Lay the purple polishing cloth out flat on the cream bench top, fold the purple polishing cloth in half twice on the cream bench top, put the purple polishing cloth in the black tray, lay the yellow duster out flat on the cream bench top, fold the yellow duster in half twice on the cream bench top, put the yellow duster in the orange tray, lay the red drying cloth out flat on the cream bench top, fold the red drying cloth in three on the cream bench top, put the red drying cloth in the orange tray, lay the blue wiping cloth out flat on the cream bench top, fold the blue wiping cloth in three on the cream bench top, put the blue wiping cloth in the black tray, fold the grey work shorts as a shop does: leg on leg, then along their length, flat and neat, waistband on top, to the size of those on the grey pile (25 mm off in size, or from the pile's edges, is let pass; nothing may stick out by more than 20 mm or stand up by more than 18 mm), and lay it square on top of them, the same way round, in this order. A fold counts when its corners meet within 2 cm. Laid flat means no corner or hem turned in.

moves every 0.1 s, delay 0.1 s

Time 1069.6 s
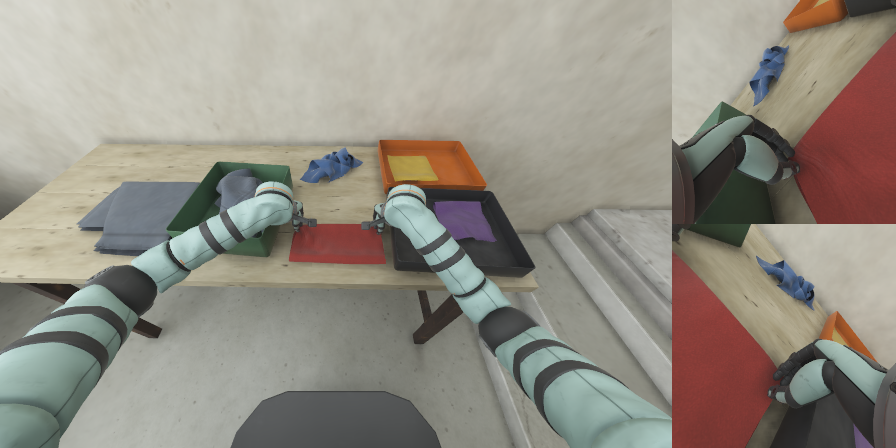C550 R530626352500600496494504600008t513529605i518550606m504549605e576606276 L472625354499600497494497400005t513471604i518451605m503453604e412588286 E500540

hold
R500500499
hold
hold
hold
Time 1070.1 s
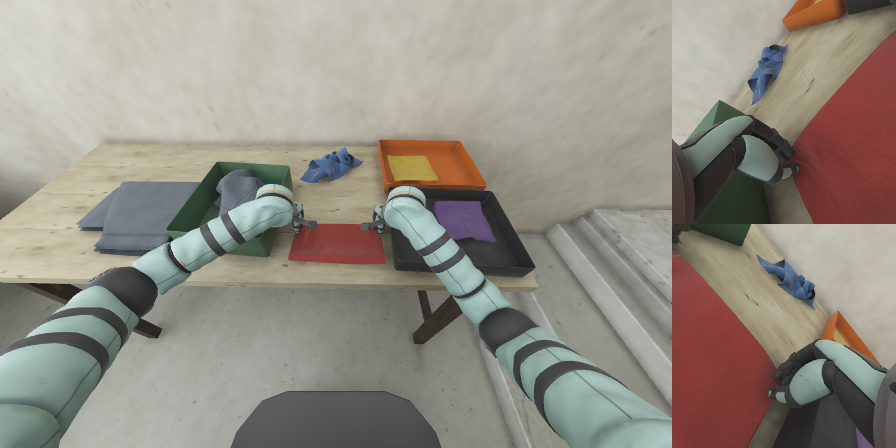C550 R530626352500600496494504600008t513529605i518550606m504549605e576606276 L472626354499600497494497400007t513471605i518451605m503451606e412588286 E500540

R500501499 L500501499
R500502499 L500502499
R500502499 L500502499
R500502499 L500502499
R500503499 L500503499
Li500500501
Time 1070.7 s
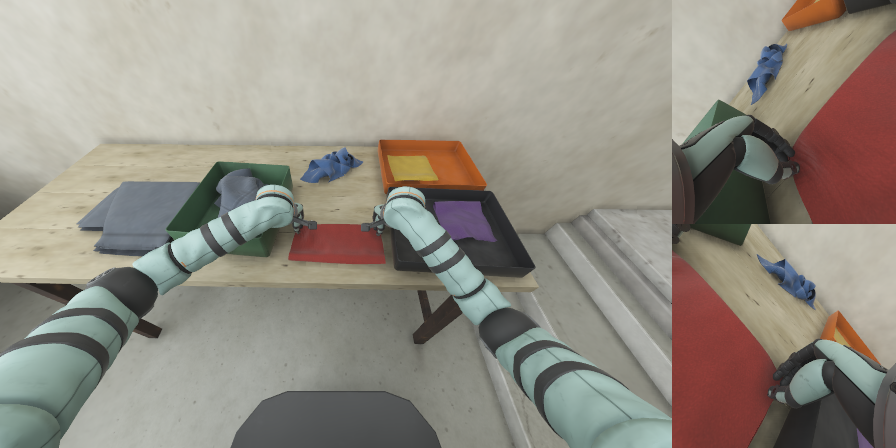C550 R530627352500600496494504600008t513529605i518550606m504549605e576606276 L472627354499600497494497400007t513470604i518451605m503450606e412589286 E500540

hold
Rt500501500i500499500
L500503500
hold
L500502499i501499500
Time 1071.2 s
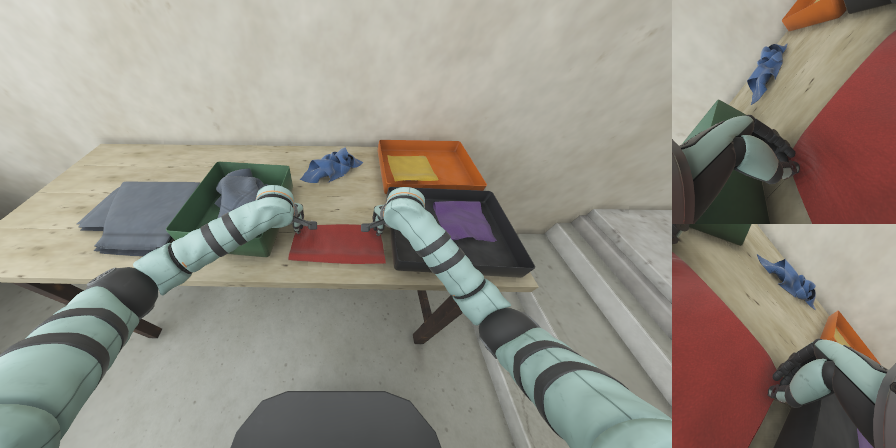C550 R530627352500600496494504600007t513530605i518549606m504549605e576606276 L472627354499600497494497400007t513471605i518452605m503450606e412589286 E500540

hold
Li500498500
Li500498500
Rt500500499i500500499
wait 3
Ri500501500
Rt500505499i500498499m500498499
R500501500t501507498i500496499m500497499 L500501499t500501500
R500498500 L500498499500499500500
